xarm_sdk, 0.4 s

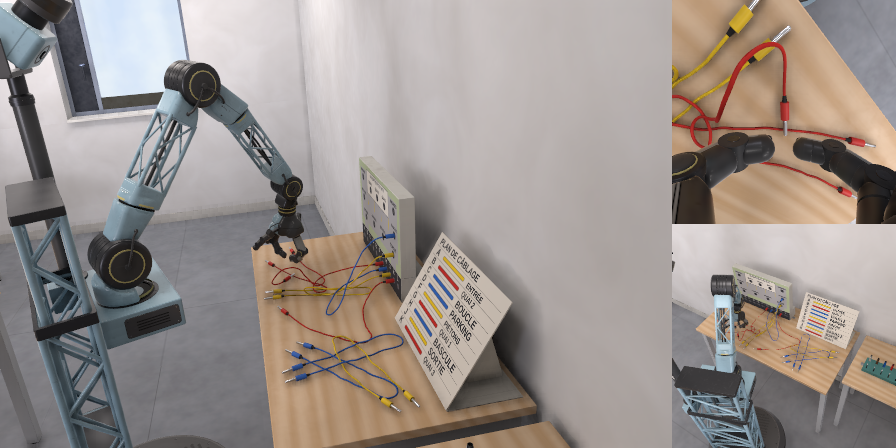R 606 153 90, -3 13 -99, -37 92 13, 17, tips 0 -21 158, 30 124 157, 0 19 160, -30 124 157. Base. Camera -82 -1439 888, 45 81 -37, 86 -51 -7
arm.set_servo_cartesian([605.8, 153.0, 89.6, 172.3, 1.3, -158.1])
arm.set_gripper_position(93)
arm.move_thumb(0.0, -21.1, 158.0)
arm.move_index(30.3, 124.2, 157.1)
arm.move_middle(0.0, 18.8, 160.3)
arm.move_ring(-30.3, 124.5, 156.9)
base.move(0.0, 0.0, 0.0)

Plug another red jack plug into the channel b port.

arm.set_servo_cartesian([588.9, 162.9, 56.6, 171.0, 0.1, -155.7])
arm.set_gripper_position(92)
arm.move_thumb(0.0, -21.3, 157.9)
arm.move_index(30.3, 123.8, 157.6)
arm.move_middle(0.0, 18.9, 160.2)
arm.move_ring(-30.3, 124.5, 156.8)
base.move(0.3, 0.0, 0.0)
